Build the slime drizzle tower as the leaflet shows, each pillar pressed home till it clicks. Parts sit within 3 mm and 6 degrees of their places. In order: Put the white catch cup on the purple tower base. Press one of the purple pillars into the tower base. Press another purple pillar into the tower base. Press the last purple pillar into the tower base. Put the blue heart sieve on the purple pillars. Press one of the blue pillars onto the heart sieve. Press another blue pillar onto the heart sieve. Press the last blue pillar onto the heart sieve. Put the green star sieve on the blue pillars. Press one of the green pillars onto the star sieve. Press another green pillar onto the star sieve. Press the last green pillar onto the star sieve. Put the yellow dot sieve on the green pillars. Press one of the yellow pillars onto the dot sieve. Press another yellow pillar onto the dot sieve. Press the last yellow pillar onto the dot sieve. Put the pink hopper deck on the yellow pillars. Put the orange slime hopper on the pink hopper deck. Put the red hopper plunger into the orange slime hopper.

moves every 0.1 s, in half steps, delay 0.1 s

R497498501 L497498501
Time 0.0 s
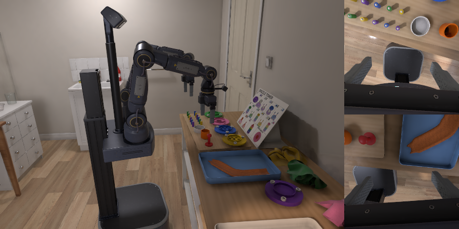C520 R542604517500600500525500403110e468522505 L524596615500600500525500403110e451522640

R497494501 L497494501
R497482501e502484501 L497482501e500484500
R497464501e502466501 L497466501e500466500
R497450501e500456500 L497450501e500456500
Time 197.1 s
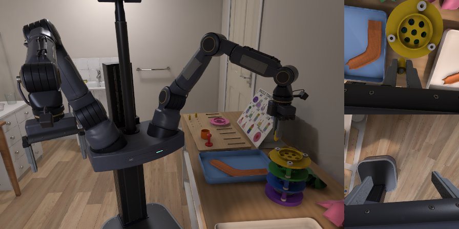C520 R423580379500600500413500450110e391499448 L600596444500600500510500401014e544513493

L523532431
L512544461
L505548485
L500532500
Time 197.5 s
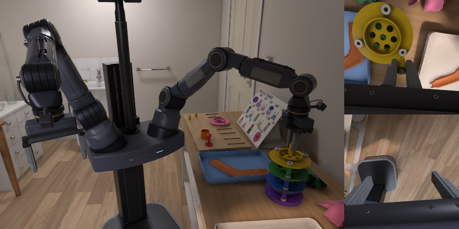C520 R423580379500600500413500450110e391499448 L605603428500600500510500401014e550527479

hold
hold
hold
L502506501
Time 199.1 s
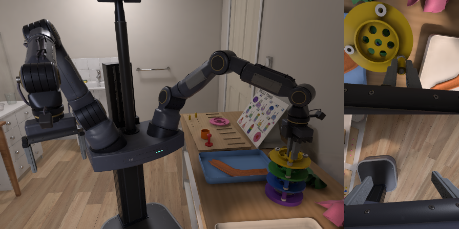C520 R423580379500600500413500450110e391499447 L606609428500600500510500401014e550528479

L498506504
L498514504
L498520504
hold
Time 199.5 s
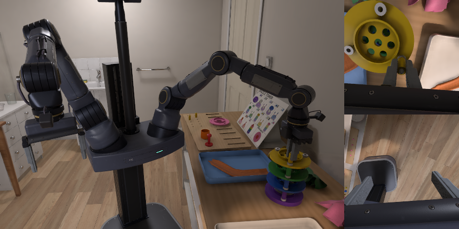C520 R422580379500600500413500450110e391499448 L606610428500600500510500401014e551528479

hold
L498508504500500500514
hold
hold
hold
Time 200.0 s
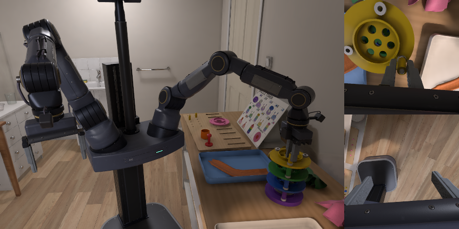C520 R423580379500600500413500450110e391499447 L606612428500600500510500401028e551529479

L499490502
L500462500
L499432502
L495408515
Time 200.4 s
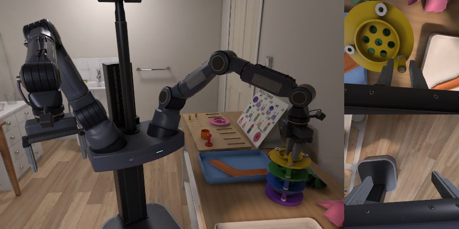C520 R423580379500600500413500450110e391499448 L606605428500600500510500401028e550527480

L488406534
L479440565
L468482596
L464508609
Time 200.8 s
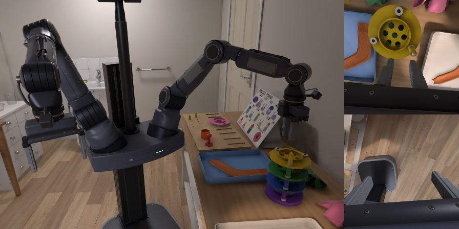C520 R423580379500600500413500450110e391499448 L602593441500600500510500401028e545514491

L464514609
L462520608
L460524607
L462524608
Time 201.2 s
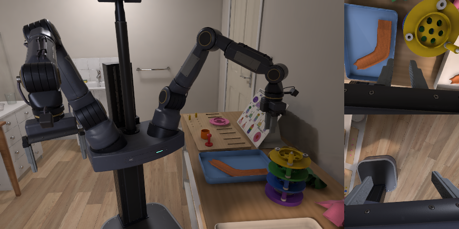C520 R423580379500600500413500450110e391499447 L595597463500600500510500401028e538505507

L463522611
L465520607
L465520606502500501505
L464522605
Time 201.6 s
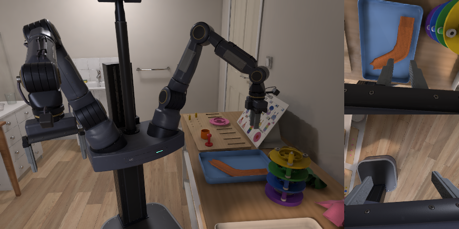C520 R423580379500600500413500450110e391499447 L587602486500600500510500401028e532500522

L461522606
L460520612
L462520613500500500504
L461520610500500500497
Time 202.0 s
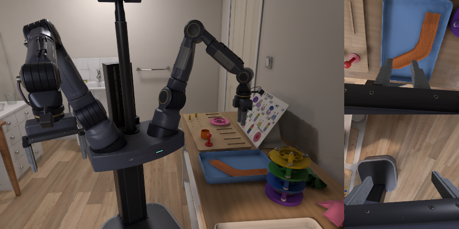C520 R423580379500600500413500450110e391499447 L580606508500600500510500401033e525498535

L459520609
L460520607
L459520609
L461520606
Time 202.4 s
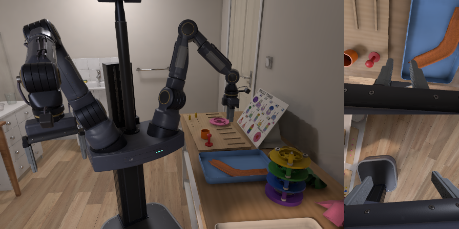C520 R423580379500600500413500450110e391499447 L571611531500600500510500401030e517497543

L462520604
L462520608
L463520611
L463520611502500501504
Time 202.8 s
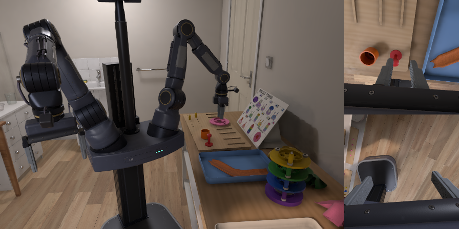C520 R423580379500600500413500450110e391499447 L563615554500600500510499401030e514497544

L465520601
L469518594
L475512586
L478512581e606540457
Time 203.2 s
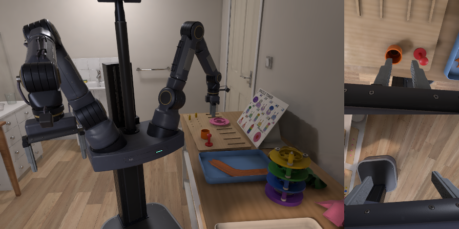C520 R423580379500600500413500450110e391499447 L557619573500600500510500401034e529499533

L473518590e608554489
L469522598e596562523
L465522606e575562551
L463520607501500498503e558562567
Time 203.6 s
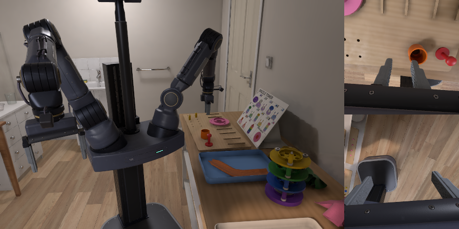C520 R423580379500600500413500450110e391499447 L551623593500600500510500401034e549511536

L461520606
L461520606500500500500
L462522608
L465522607500500500496
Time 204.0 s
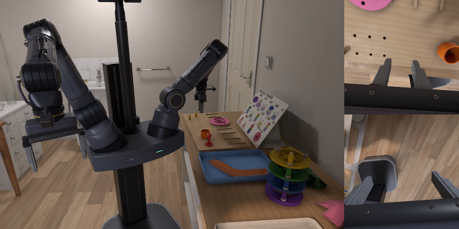C520 R423580379500600500413500450110e391499447 L544628615500600499510499401037e557525553

L463522611
L461522610e493570586
L459522609503500499506e482572585
L459524605e473570582
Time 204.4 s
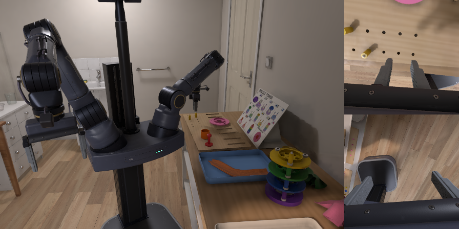C520 R423580380500600500413500450110e391499447 L537632636500600499510499401033e557536567

L463530598
L473538582
L483544556
L492546530
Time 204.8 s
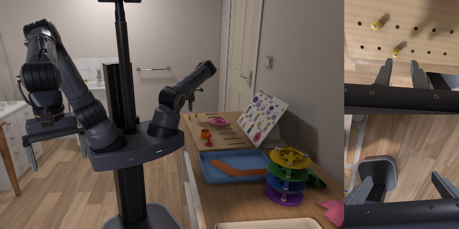C520 R423580380500600500413500450110e391499447 L530641656500600499510499400033e549553586

L499530511
hold
hold
hold
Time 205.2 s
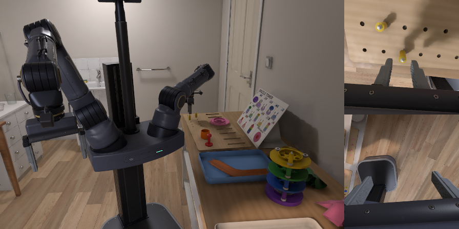C520 R423580380500600500413500450110e391499447 L530645657500600500510500401033e548556588

hold
hold
L499500497
hold
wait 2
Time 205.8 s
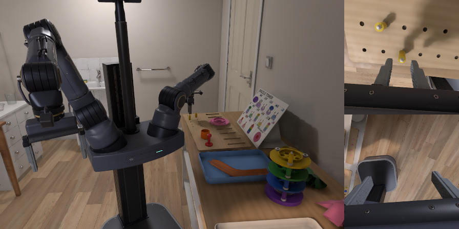C520 R423580380500600500413500450110e391499447 L530645657500600500510500401033e548556587

L500520500
L500542500
L500550500
L500542500
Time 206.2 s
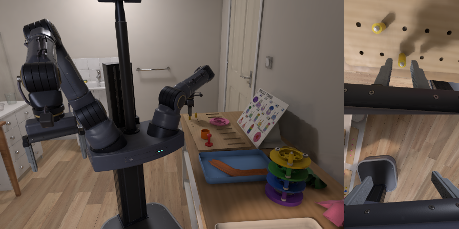C520 R423580380500600500413500450110e391499447 L530652657500600500510500401033e548560589

L500522500
L498506499
hold
L498500499500500500467
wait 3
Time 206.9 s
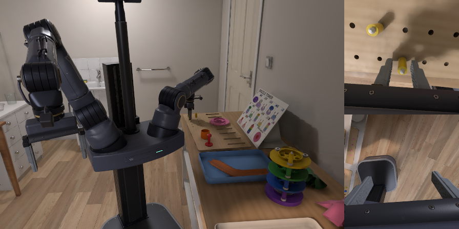C520 R423580380500600500413500450110e391499447 L530655657500600500510500400033e548562589

hold
hold
L500492500
L500464500
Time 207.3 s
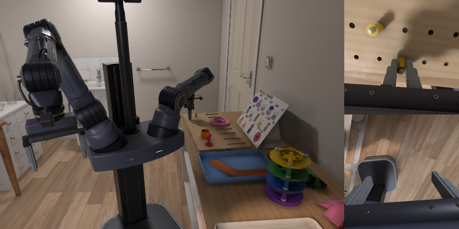C520 R423580380500600500413500450110e391499447 L530655657500600500510500400014e548562589

L501434494e508462484
L512422466e523440462
L526426435e536426442
L539444412e541424427
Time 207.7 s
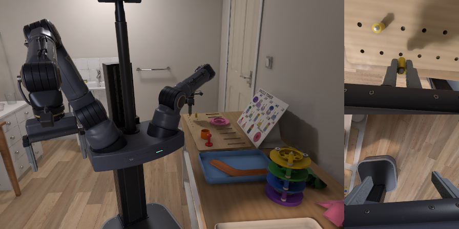C520 R423580380500600500413500450110e391499447 L532642653500600501510501401014e552550582

L545462400e541432418
L547470392e535434412
L547472392e524434411
L547472392e513434411
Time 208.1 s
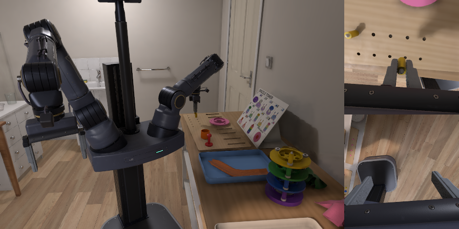C520 R423580380500600500413500450110e391499447 L541634632500600501510501401014e559536564

L546472393e504436411
L547476396e495440415
L549476397e488442416
L545478395e477444420
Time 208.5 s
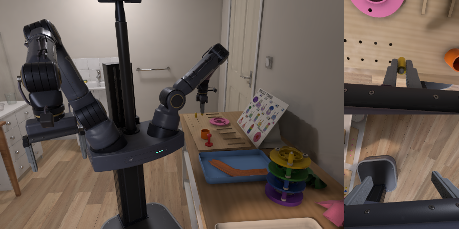C520 R423580379500600500413500450110e391499447 L550629613500600501510501401014e559525550

L544478393e468442421
L545476391e459444426
L546474393e452450434
L548476399e453458441
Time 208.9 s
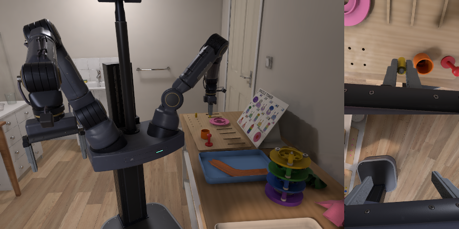C520 R423580379500600500413500450110e391499447 L561624588500600501510501401014e549511530

L552476396e453464446
L550474395e455470446
L548474394e460478445
L544474393e468486439
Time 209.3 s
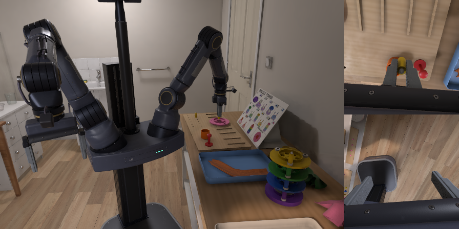C520 R423580379500600500413500450110e391499447 L571619566500600501510501401014e540504518

L543476394e475494434
L545476395e478500431
L550474395e481506430
L552472396e485510432
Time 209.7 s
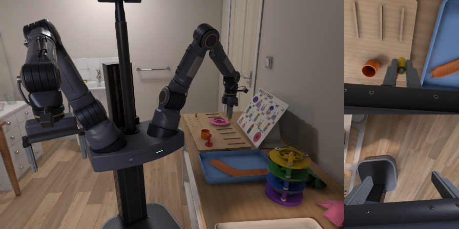C520 R423580379500600500413500450110e391499447 L581614543500600501510501401014e535504503

L549474397e486512437
L547476396e487516440
L542478398e489518445
L542478398e492520449
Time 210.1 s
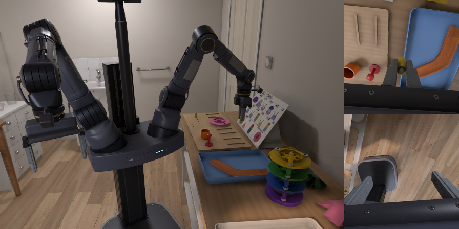C520 R423580379500600500413500450110e391499447 L591608521500600501510501401014e532507490

L542476398e494522453
L545476400e500526455
L549476397e505530458
L551476398e511532461
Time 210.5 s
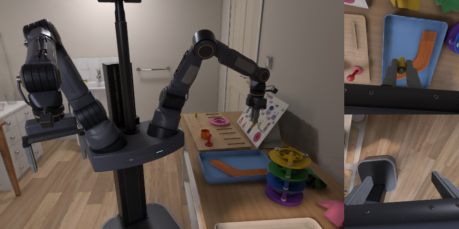C520 R423580379500600500413500450110e391499447 L601603499500600501510501401014e532513480

L549474397e516534463
L547474396e520538465
L550476395e526544470
L552478396e535550475
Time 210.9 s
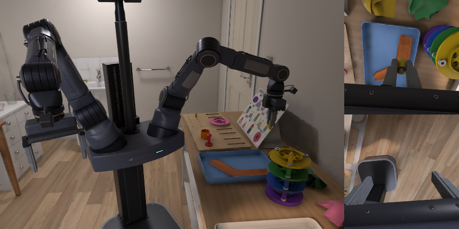C520 R423580379500600500413500450110e391499448 L611598477500600501510501401014e536521473

L553480397e544556479
L552486396e553562484
L550492395e560572492
L541512409e559576498
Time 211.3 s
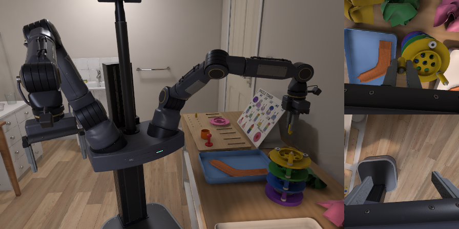C520 R423580379500600500413500450110e391498448 L622595454500600501510501401014e547534469

L532534431
L518550460
L506552483
L499532497
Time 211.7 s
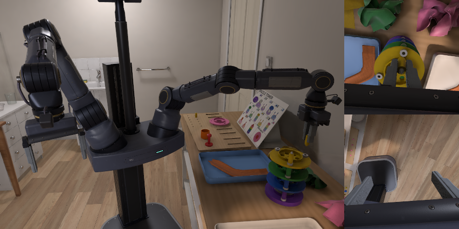C520 R423580379500600500413500450110e391499448 L628603441499600501510501401014e554546469

hold
hold
hold
hold
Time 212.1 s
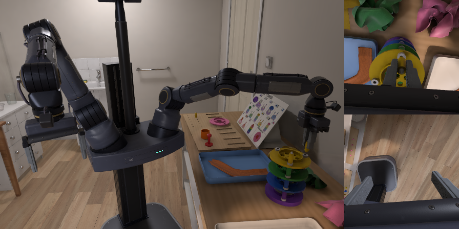C520 R423580379500600500413500450110e391499448 L627606441500600500510500400014e554546468

hold
L498498504
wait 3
L496510503
L496518500
L496520500
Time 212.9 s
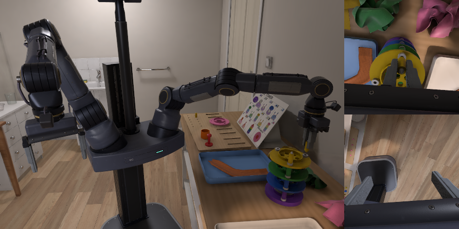C520 R423580379500600500413500450110e391499448 L627607441500600500510500400014e553546468

L497516501
L497514501
L497512501
L497508501
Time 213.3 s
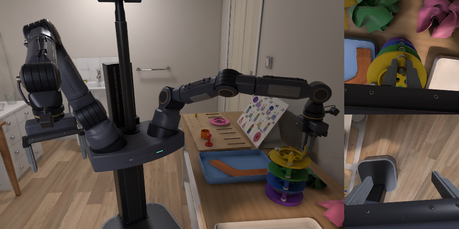C520 R423580379500600500413500450110e391499448 L627610441500600500510500400014e553547467

hold
hold
L497506501500500500514
hold
hold
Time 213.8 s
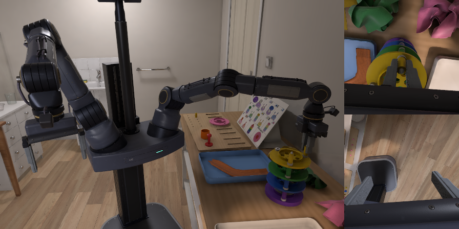C520 R423580379500600500413500450110e391499447 L627611441500600500510500400020e553547467

hold
hold
hold
L498482504
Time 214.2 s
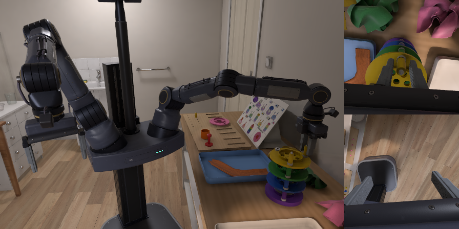C520 R423580379500600500413500450110e391499448 L627611441500600500510500400028e553547466

L499452502
L496422509
L490404524e492462516
L481420547e475448510
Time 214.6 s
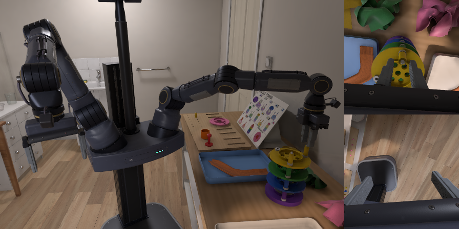C520 R423580379500600500413500450110e391499448 L626597443500600500510500400028e552541469

L469458576e455436505
L461494597e446434505
L457512608e450438511
L457518608e461448516
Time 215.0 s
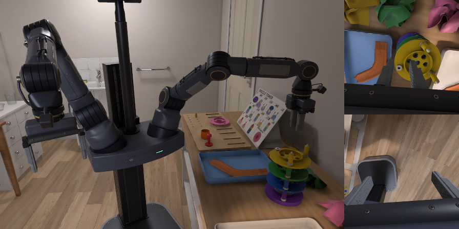C520 R423580379500600500413500450110e391499448 L619593461501600500510499400028e542527471

L457522613e468454520
L457520610e474458525
L457520610e481462529
L459520609e488468532
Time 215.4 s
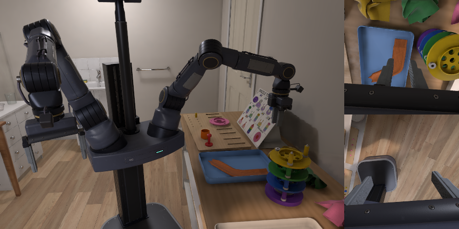C520 R423580379500600500413500450110e391499448 L611598484501600500510500400028e535517477

L458524611e494470535
L459524609502500501505e499474538
L462520608e505478540
L462520608e507480544
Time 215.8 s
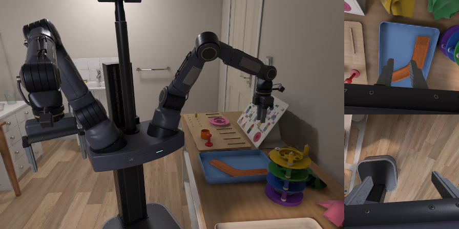C520 R423580379500600500413500450110e391499447 L602603507500600500510500400034e535511485

L462522608500500500496e510482547
L462520604500500500497e512484548
L461518606e514486549
L461518606500500500507e516490553
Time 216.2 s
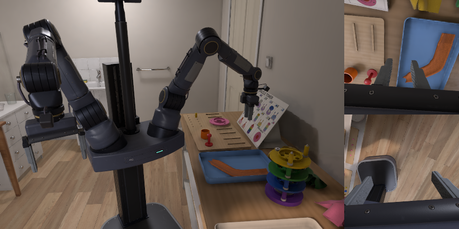C520 R423580379500600500413500450110e391499447 L595608529500600500510500400030e537507496

L463520607
L462522613
L460522612
L457522608
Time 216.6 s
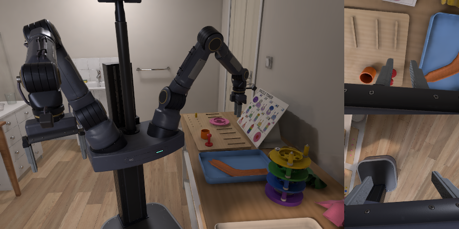C520 R423580379500600500413500450110e391499447 L587613552500600499510499400030e542506510

L458520607502498501504e530510553
L457518608e535518551
L460518607501500498497e537524552
L459520609
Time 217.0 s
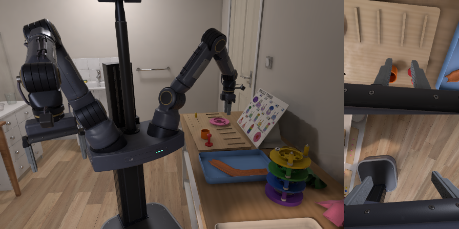C520 R423580379500600500413500450110e391499447 L578617575500600500510500401034e549510521

L457522608
L456522612502500501500
L457520615
L458518611e536554571
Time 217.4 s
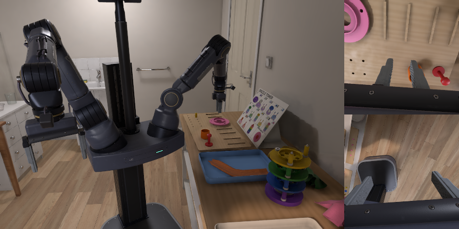C520 R423580379500600500413500450110e391499447 L570622598500600500510500400031e557518535

L460516607e529556572
L458518607e520556577
L457520608500500500504e512558584
L456522607e504560587
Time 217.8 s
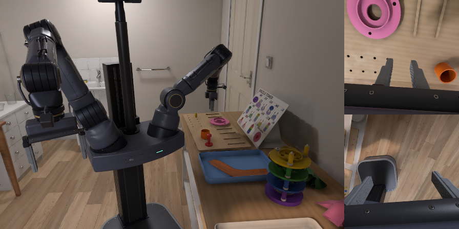C520 R423580379500600500413500450110e391499447 L562626621500600499510500400031e562531552

L457522606
L457522606
L461520606
L461518606
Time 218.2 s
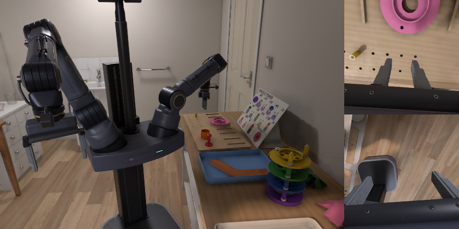C520 R423580380500600500413500450110e391499447 L553631643500600499510499400035e559544571

L462518608503498499500
L465522603
L466530595e439578579
L472540575501500498503e440576562
